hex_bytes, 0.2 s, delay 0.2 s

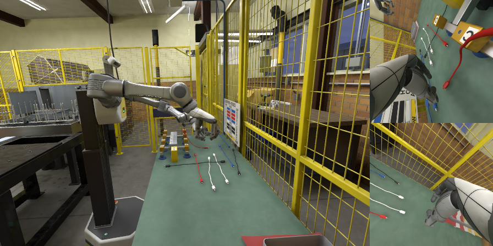R 83 252 767, 0 100 0, 100 0 -10, 12, tips 16 30 122, 18 71 124, 7 47 80, -11 43 71. L 128 446 1365, 53 85 5, -9 0 100, 13, tips 16 -30 122, 18 -72 124, 6 -47 80, -11 -43 72. Base. Camera 1369, -1 22 98, 100 4 0

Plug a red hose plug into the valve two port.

800800800800800800E0380080080080080080080080080080080080083A7ED9297D08037B9E0B800800800800800800800800800800800800800800800
